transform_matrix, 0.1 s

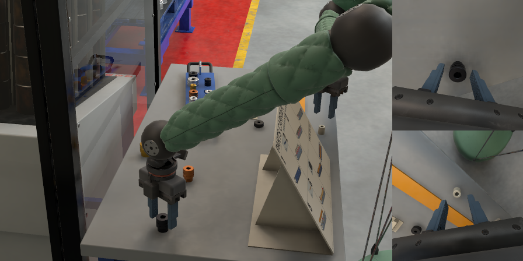R 390 31 76, -1 0 -100, -80 61 0, 40. L 785 564 35, 0 0 -100, -80 60 0, 52. Base. Camera 564 1798 939, 10 -87 -47, -99 -12 1
right matrix: -0.606 -0.796 -0.006 0.390 -0.796 0.606 -0.001 0.031 0.005 0.004 -1.000 0.076; gripper: 0.040
left matrix: -0.603 -0.798 -0.001 0.785 -0.798 0.603 0.001 0.564 0.000 0.002 -1.000 0.035; gripper: 0.052
base: 0.000 0.000 0.000

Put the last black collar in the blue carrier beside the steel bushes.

right matrix: -0.606 -0.796 -0.006 0.389 -0.796 0.606 -0.001 0.030 0.004 0.004 -1.000 0.076
left matrix: -0.603 -0.798 0.000 0.785 -0.798 0.603 0.001 0.564 -0.001 0.000 -1.000 0.031
